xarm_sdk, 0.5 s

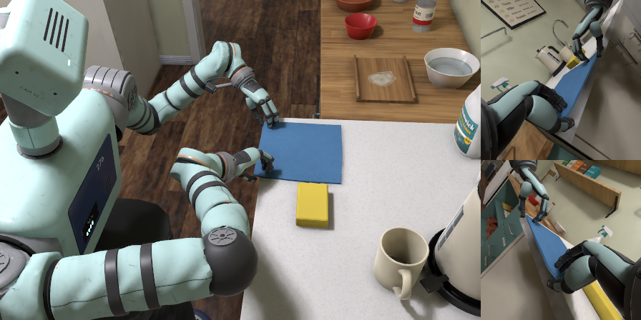R 379 219 9, 31 26 -91, 70 59 41, 21, tips 13 21 105, 17 55 106, 3 55 105. L 379 396 9, 31 -26 -91, -70 59 -40, 21, tips 13 -21 105, 17 -55 105, 4 -55 105. Camera 472 -460 737, -14 70 -71, 99 13 -6
right.set_servo_cartesian([378.9, 219.5, 9.4, 155.9, 0.0, 130.1])
right.set_gripper_position(226)
right.move_thumb(12.6, 20.7, 104.5)
right.move_index(17.4, 55.0, 105.6)
right.move_middle(3.2, 54.5, 105.0)
left.set_servo_cartesian([379.2, 395.6, 9.3, -156.1, 0.0, -130.3])
left.set_gripper_position(220)
left.move_thumb(12.7, -21.3, 104.6)
left.move_index(17.4, -54.9, 105.5)
left.move_middle(3.5, -54.7, 105.3)

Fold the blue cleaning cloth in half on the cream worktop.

right.set_servo_cartesian([383.8, 223.3, 13.6, 161.4, 0.1, 130.1])
right.set_gripper_position(32)
right.move_thumb(12.7, 29.8, 104.6)
right.move_index(17.4, 43.3, 105.8)
right.move_middle(3.3, 45.2, 105.1)
left.set_servo_cartesian([383.9, 391.5, 13.0, -161.4, -0.1, -130.3])
left.set_gripper_position(29)
left.move_thumb(12.8, -30.5, 104.7)
left.move_index(17.4, -43.9, 105.7)
left.move_middle(3.5, -45.3, 105.4)
